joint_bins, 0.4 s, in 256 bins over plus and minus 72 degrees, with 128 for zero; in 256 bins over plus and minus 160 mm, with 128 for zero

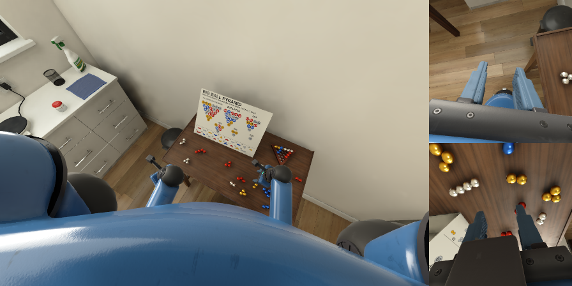R joints 2 -20 117 11 -85 109, 358 -182 92, 21 18 -96, -92 36 -14, 47. L joints -15 -33 136 -37 -98 -124, 268 304 190, 19 57 -80, 77 -59 -25, 40. Torso joints 796. Base. Head 9 62. Camera 94 10 903, 47 7 -88, 15 -99 0

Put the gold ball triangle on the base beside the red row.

91 125 125 111 119 148 126 128 128 128 128 128 128 109 128 128 128 128 128 128
